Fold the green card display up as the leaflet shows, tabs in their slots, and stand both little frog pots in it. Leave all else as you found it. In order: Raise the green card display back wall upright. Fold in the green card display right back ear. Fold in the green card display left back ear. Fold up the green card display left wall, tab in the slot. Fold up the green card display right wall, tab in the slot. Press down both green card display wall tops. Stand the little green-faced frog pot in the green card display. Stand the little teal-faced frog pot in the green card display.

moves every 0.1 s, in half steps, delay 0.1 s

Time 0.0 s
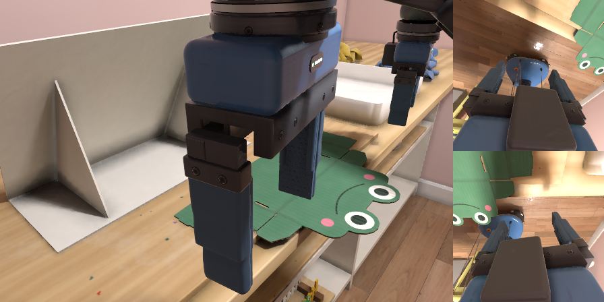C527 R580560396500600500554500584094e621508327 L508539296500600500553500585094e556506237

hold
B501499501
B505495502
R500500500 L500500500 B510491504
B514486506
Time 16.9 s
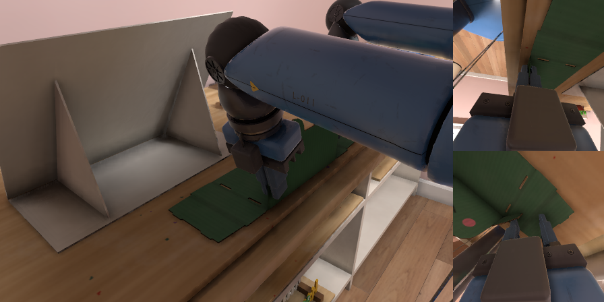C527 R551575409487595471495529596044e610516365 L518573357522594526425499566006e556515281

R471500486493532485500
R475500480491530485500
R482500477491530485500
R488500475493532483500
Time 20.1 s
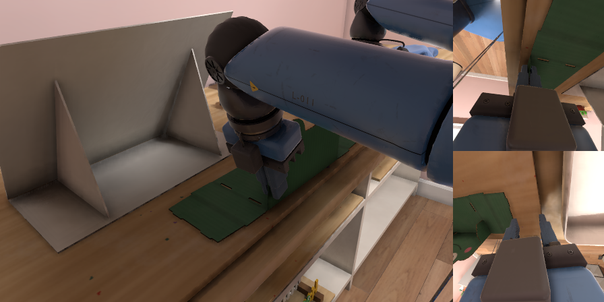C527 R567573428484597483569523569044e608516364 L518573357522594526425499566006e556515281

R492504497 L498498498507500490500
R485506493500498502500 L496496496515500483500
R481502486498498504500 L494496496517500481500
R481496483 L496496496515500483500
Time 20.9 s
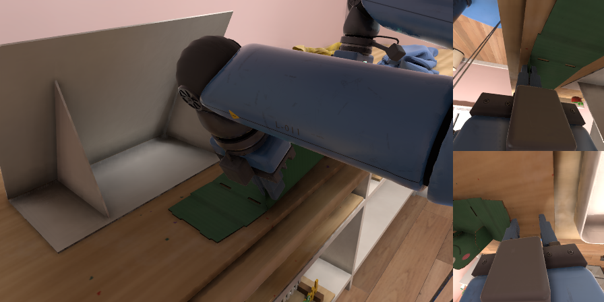C527 R561569423483597483568524569043e609516363 L517573356531588537425499566006e555515279

R474476472511500489500 L506502500503498518500
R467484465511500489500 L506502500505500518500
R465490461507500492500 L506502502505500514500
R463494463502500500500 L506502502501500512500
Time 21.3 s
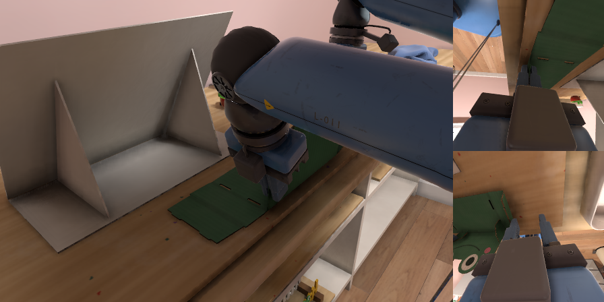C527 R555564417492599491570512571044e612516362 L518573356518591538425488565006e560516275

R463498463491500509500 L504500502497500508500
R463500463481500519500 L502500504494500502500
R465506463474500524500 L500500504489500491500
R467512465474500526500 L498500504487500485500
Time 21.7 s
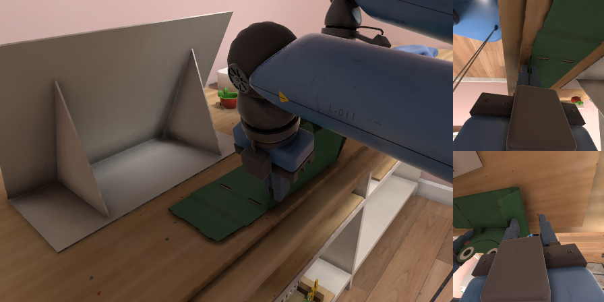C527 R547564409483597483568524569044e613516362 L519573357514593534425487565006e561516274

R468520469474500526500 L498500504487500487500
R474522476476500524500 L498500504491500489500
R487514487485500515500 L500500502494500494500
hold
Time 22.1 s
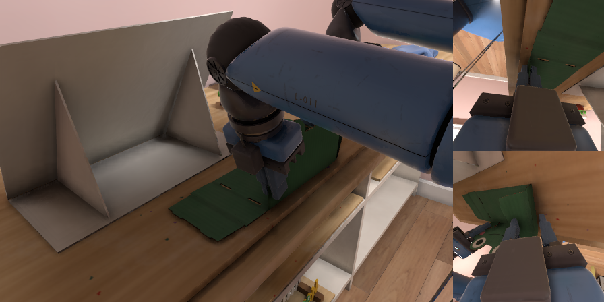C527 R541568403466588465562548562044e613516362 L518573357522594526425499566006e556515280

hold
hold
R500502500500500500485
hold
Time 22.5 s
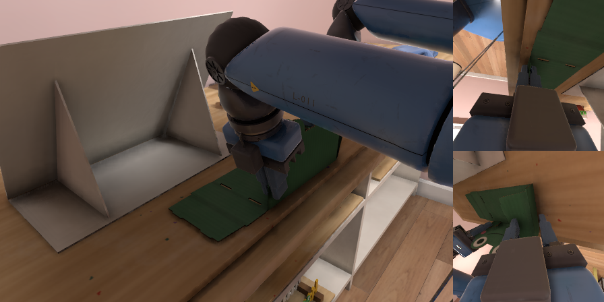C527 R541568402465587464561550562044e612516362 L518573357522594526425499566006e556515281

hold
R500500500
hold
hold
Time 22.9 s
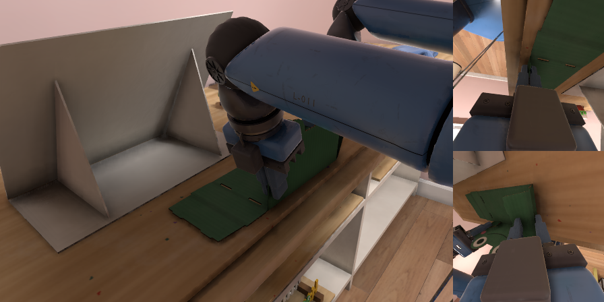C527 R541568402465587464561550562029e612516362 L518573357522594526425499566006e556515280

R496500496
R489500489502500498500
R485504487506500494500
R491512491513500489500
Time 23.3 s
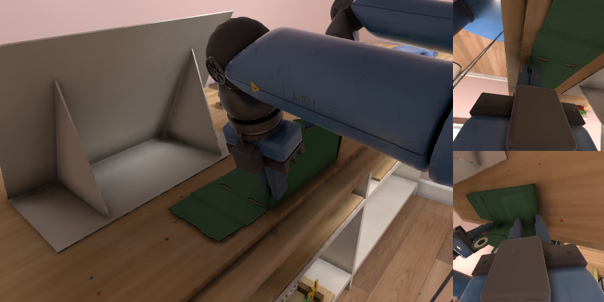C527 R540568401466588466561548562029e613516362 L518573357522594526425499566006e556515280

R500518500515500485500
R506518506515500483500
R507514509517500483500
R509516511519500481500
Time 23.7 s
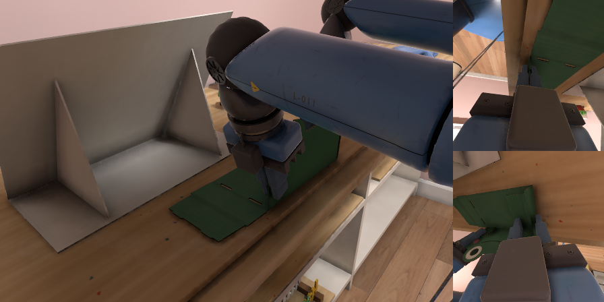C527 R540571401476594476566534567030e614516363 L518573357522594526425499566006e556515281

R507520509522500480500
R502522504522500478500
R498524500522500478500
R498528498524500476500
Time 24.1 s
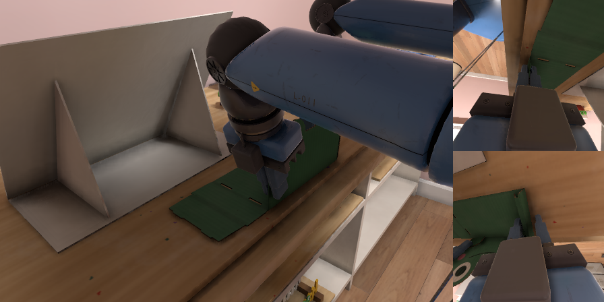C527 R540575402491599491569513571029e614516365 L518573358522594526425499566006e556515281

R502524500522500480500
R506512502513500485500
R508504505507500490500
R508504505504500494500
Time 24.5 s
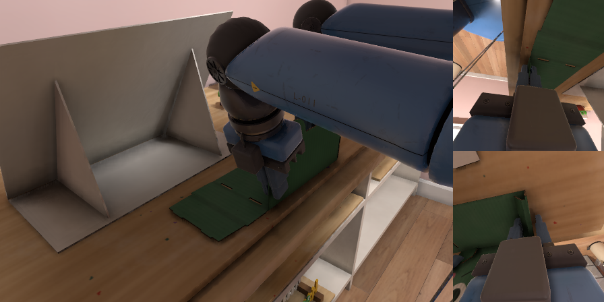C527 R540577401503600503570496571030e612516367 L518573358522594526425499566006e556515281

hold
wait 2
R504504504500500498480
hold
hold
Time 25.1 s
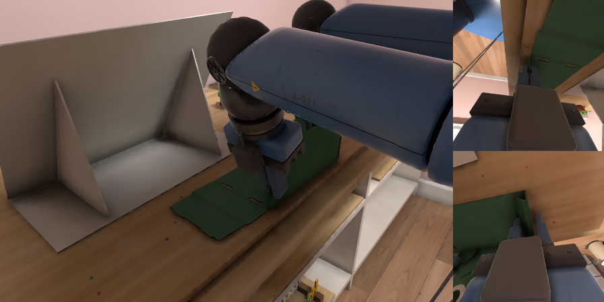C527 R540577402504600504570495571030e611516368 L518573358522594526425499566006e556515281

hold
hold
hold
hold
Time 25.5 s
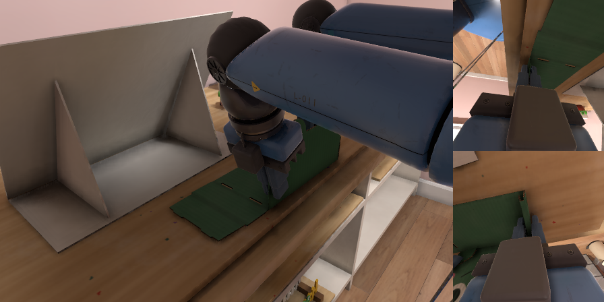C527 R540577402503600503570496571012e611516367 L518573357522594526425499566006e556515281

R502506500
R502510500
R504516502
R502524500
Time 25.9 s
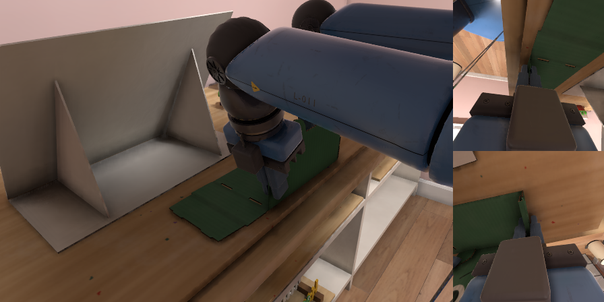C527 R540577402504600504570494571012e611516368 L518573357522594526425499566006e556515281

R502528500498500500500
R502528500496500502500
R500522498494500506500
R500510498494500506500
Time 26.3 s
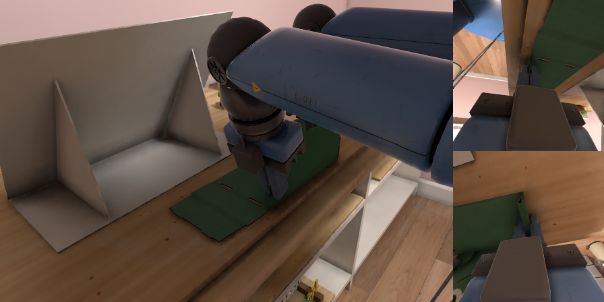C527 R540579402502600503570496571013e611516367 L518573357522594526425499566006e556515281

R502502498
R502498498
hold
hold
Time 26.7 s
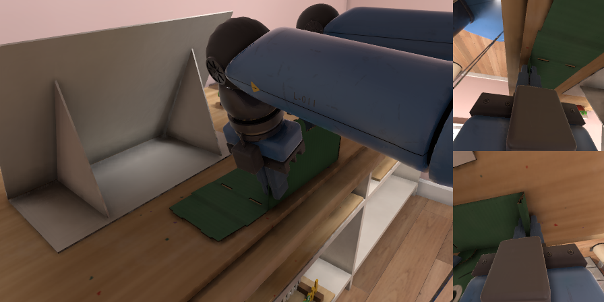C527 R540579402500600501570500571012e612516367 L518573357522594526425499566006e556516280

hold
R500498500500500500494 L500500500500500500538
R500498500500500500494
R500500500500498500494
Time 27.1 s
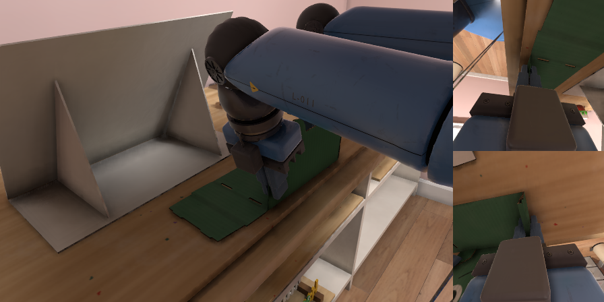C527 R540579402500600501570500571012e612516367 L518573357523594526425499566006e556515281

hold
L500500500
hold
hold
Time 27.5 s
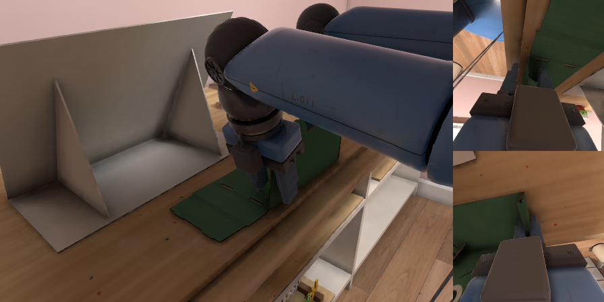C527 R540579402500600501570500572012e612516367 L518573357522594526425499566044e556515281

hold
L492498493
L480496478500504500500
L468494467500506500500
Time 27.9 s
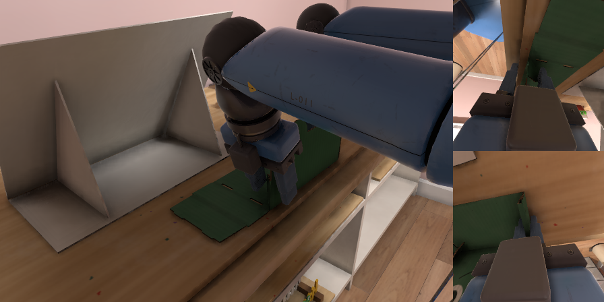C527 R540579402500600500570500572012e612516367 L517573356523594526425500567044e556515281

L465490465500508500500
L464474469
L468448477
L471442484500508502500
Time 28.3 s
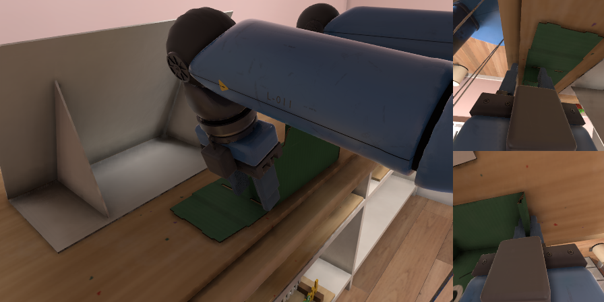C527 R540579402500600500570500572012e612516367 L509569349524594525428499570044e554515280

L477458488502520506500
L479478490503530508500
L477488490505534508500
L475494490507534511500
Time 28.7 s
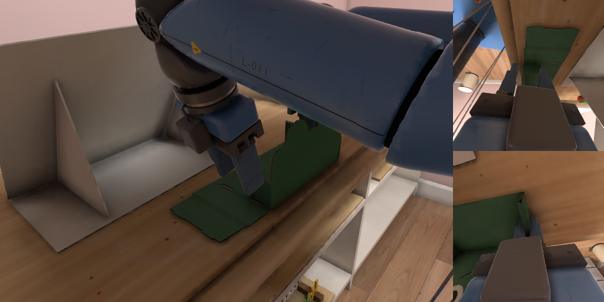C527 R540579402500600500570500572012e612516367 L504560346523594523441494581044e551515281

L475498490507534511500
L475502490505534510500
L475504492505534510500
L477508492505534510500
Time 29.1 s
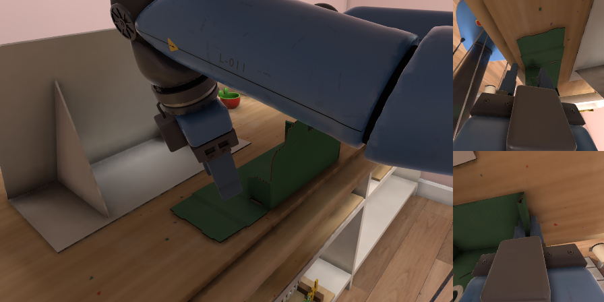C527 R540579402500600501570500572012e612516367 L498560344522595522465486593044e548514283

L477510490505534510500
L475510492505534508500
L475512492505534508500
L477512492505536510500
